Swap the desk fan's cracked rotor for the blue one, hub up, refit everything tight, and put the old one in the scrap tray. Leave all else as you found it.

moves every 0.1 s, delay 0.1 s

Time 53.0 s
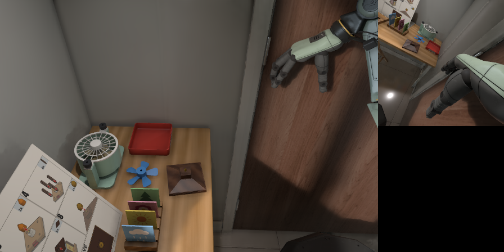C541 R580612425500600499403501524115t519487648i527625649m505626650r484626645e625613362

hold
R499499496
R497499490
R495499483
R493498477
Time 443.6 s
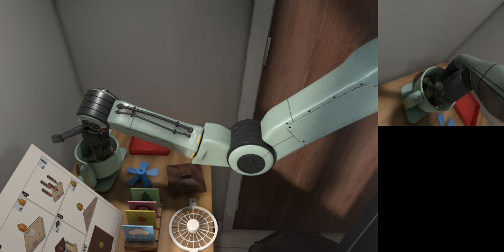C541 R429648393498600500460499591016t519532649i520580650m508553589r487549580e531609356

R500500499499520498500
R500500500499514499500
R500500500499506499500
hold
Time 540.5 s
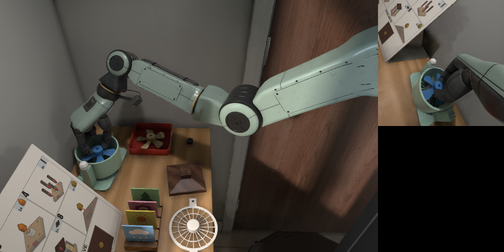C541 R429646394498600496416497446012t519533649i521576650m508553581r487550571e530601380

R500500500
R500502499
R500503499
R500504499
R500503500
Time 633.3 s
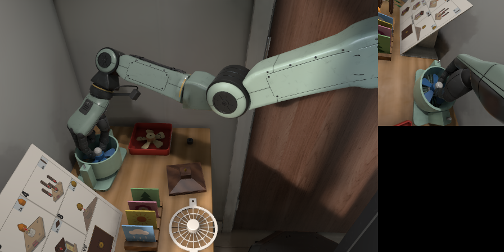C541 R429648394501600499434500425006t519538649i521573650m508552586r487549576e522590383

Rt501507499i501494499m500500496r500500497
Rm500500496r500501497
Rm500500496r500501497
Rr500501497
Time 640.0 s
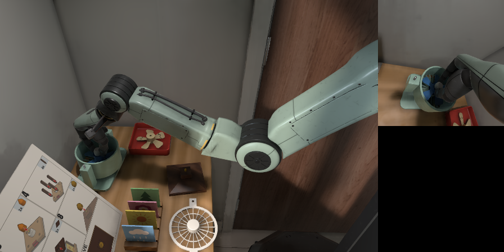C541 R429648394500600498416501554007t517537649i521573650m509554576r487552568e537613362

hold
Rt508516496
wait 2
R500500500
hold
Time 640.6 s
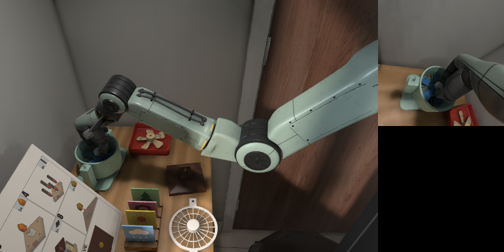C541 R429648394500600498418501557007t518536649i521572650m509554576r487552568e537613362

hold
R499500499
Rt504510498i501493498
Rt501502500i500499500
Rt500499500i500501500
hold
Rt501500500i500501500
Rt501500500i500501500
Rt501496500i499504500
Rt502495500i499506500m500500502r500498505
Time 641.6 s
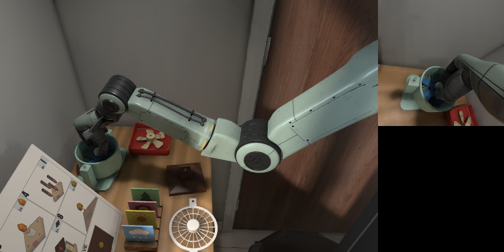C541 R429648394500600498418501557011t518534649i521575650m509554576r487552568e537613362

Rt501496499i499506500m500499509r500497507
Rt501499500m500499506r500497508
Rm500497506r500499507
Rm499498505
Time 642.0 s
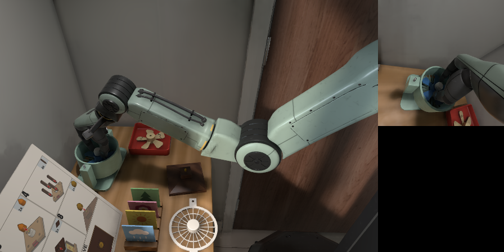C541 R429648394500600498418501557018t519530649i520582650m509553583r487548575e537613362

Rr500500503
hold
Rm500501502r500500501
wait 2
R501494499m500501501
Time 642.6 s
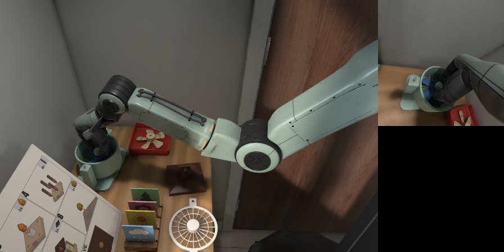C541 R429648394500600498418501557017t519530649i520582650m508551588r487548580e537613362

R501488499m500501501
R500483499m500501501
R500479500m500501501
R501476500
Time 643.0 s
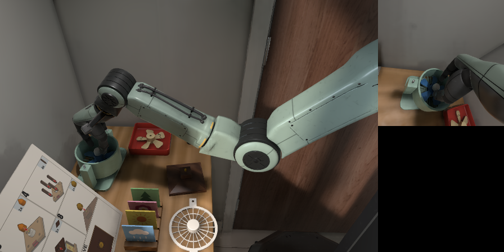C541 R430642393500600498418501557018t519530649i520582650m508552589r487548580e536612362

R504475499t500499500i500501500
R511478493500498500500t500495500i499505500
R519483487500496500500t500492500i499508500
R525490483500494499500t500490500i499510500
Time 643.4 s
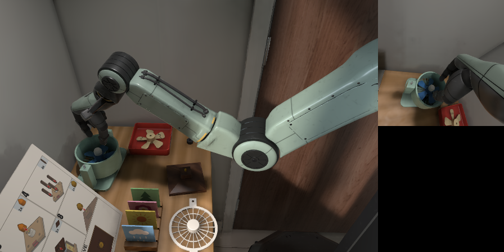C541 R433632391499600498417500555022t519527649i520585650m508552590r487548580e535612362

R528496481500493499500t500489500i500510500
R531501480500492499500t500489500i500511500
R531502481500490499500t500489500i500511500
R531500479499489500500t500491500i500509500
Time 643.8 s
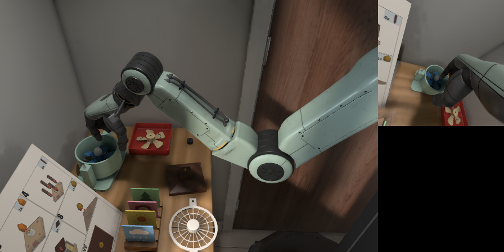C541 R446630383499600499411500546042t519514649i519599650m508552590r487548580e544618359

R531499478499489499500
R531500478500489499500
R530501479500489499500
R528501481499489499500
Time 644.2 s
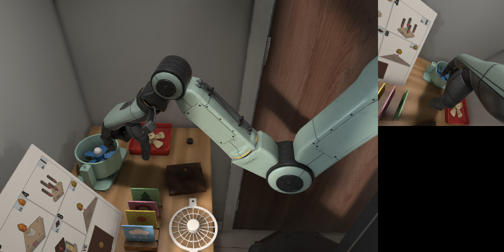C541 R460630374499600499405499530053t519507649i519605650m508552590r487548580e555625356

R527500482499489499500
R526500483499489499500
R524501484500489499500
R521502486500491499500
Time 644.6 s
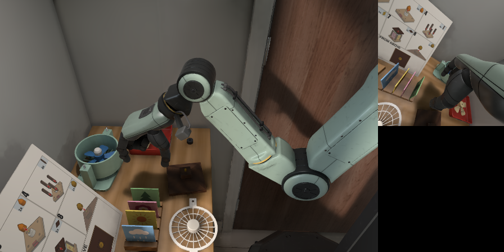C541 R472630366500600499401500514053t519507649i519605650m508552590r487548580e564629354

R518502488499492499500
R514501491499494500500
R510500494499495500500
R506501496
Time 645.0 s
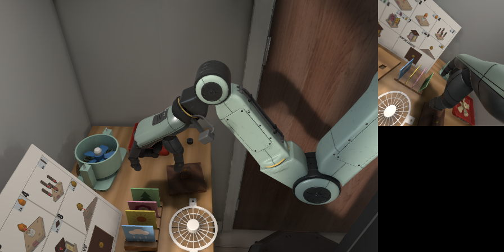C541 R479630362500600499400500503053t519507649i519605650m508552590r487548580e571631353

hold
hold
hold
Rt500499500i501501500m500500501
